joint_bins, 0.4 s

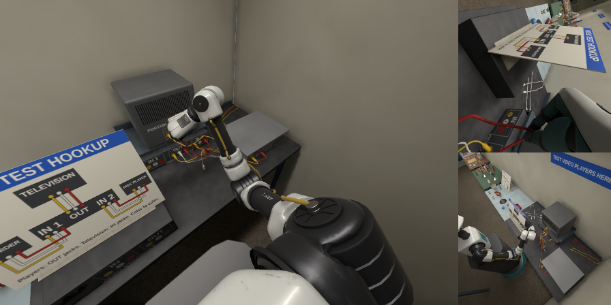R joints 38 15 111 57 -106 -73, 548 -188 260, 54 3 -84, -6 100 0, 0, tips 15 43 125, 17 52 126, 7 45 63, -10 43 56, -22 42 51. Torso joints 366. Base. Head -38 45. Camera 69 -55 668, 53 -43 -73, -62 -79 1

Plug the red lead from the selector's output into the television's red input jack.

122 131 136 131 129 132 0 128 128 128 128 128 128 128 128 128 128 128 128 128 128 128 128 128 128 128 128 128
